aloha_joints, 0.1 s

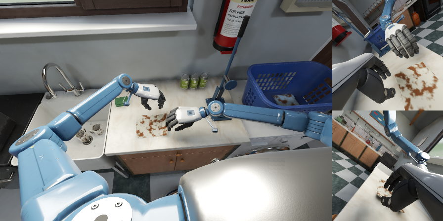R joints 43 35 -80 98 109 -27 -68, 539 101 981, 1 48 -88, 0 88 48, 30, tips 21 41 176, 30 92 178, 6 92 178, -18 93 172, -39 95 155. L joints 46 47 -63 87 102 -56 -67, 693 207 1007, 2 -13 -99, -8 99 -13, 44, tips 21 -34 177, 30 -99 178, 6 -99 178, -18 -100 173, -39 -103 155. Torso joints 651. Camera 122 185 1791, 56 -5 -82, -9 -100 0
[0.796, 0.824, -1.093, 1.511, 1.777, -0.981, -1.163, 0.32, 0.021, -0.034, 0.177, 0.030, -0.099, 0.178, 0.006, -0.099, 0.178, -0.018, -0.100, 0.173, -0.039, -0.103, 0.155, 0.745, 0.605, -1.405, 1.706, 1.896, -0.464, -1.192, 0.22, 0.021, 0.041, 0.176, 0.030, 0.092, 0.178, 0.006, 0.092, 0.178, -0.018, 0.093, 0.172, -0.039, 0.095, 0.155, 0.651]

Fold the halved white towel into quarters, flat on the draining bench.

[0.683, 0.872, -0.964, 1.429, 2.009, -0.993, -1.401, 0.33, 0.021, -0.034, 0.177, 0.030, -0.099, 0.178, 0.006, -0.100, 0.178, -0.018, -0.100, 0.173, -0.039, -0.103, 0.155, 0.745, 0.603, -1.404, 1.704, 1.897, -0.465, -1.193, 0.22, 0.021, 0.041, 0.176, 0.030, 0.092, 0.178, 0.006, 0.092, 0.178, -0.018, 0.093, 0.172, -0.039, 0.095, 0.155, 0.652]
